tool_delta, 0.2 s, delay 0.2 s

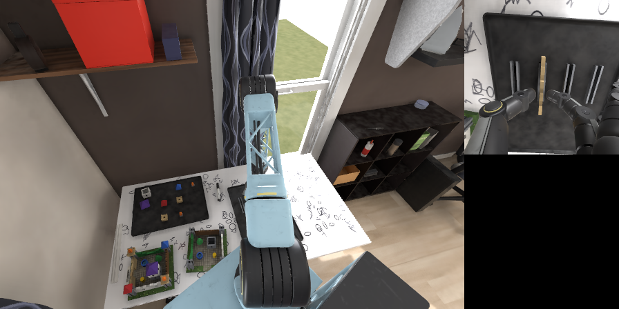R 129 1086 696, 0 100 0, 97 0 26, 19, tips 0 -23 175, 30 124 157, 0 19 177, -30 123 158. Base. Camera 1168, 0 72 69, 100 0 0

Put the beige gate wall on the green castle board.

R499500524500500500492t500505499i500499501m500494498r500500500 B500500500
